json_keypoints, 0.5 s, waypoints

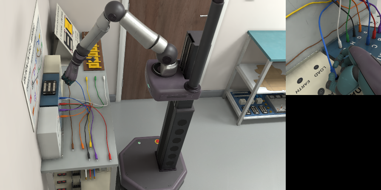R 610 -162 130, 64 -36 -67, -3 87 -50, 6, tips 19 32 106, 19 60 107, 6 45 62, -10 43 56, -22 42 51. Base. Camera 494 1208 1295, -20 -70 -68, -98 17 11
{"arm": {"points": [532.7, -119.1, 210.8, 610.4, -173.4, 136.2, 609.5, -151.2, 123.4], "thumb": [18.7, 31.9, 106.4], "index": [18.6, 59.9, 107.2], "middle": [6.3, 45.2, 62.4], "ring": [-9.8, 43.0, 55.9], "little": [-22.2, 42.0, 50.7]}, "base": [0.0, 0.0, 0.000]}

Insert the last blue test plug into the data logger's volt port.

{"arm": {"points": [491.5, -133.1, 183.6, 595.3, -174.1, 137.6, 595.1, -151.6, 124.5], "thumb": [17.7, 31.9, 106.4], "index": [18.0, 62.1, 108.2], "middle": [6.3, 43.2, 72.9], "ring": [-9.7, 41.3, 63.9], "little": [-20.6, 38.3, 57.5]}, "base": [-0.2, 0.0, 0.000]}
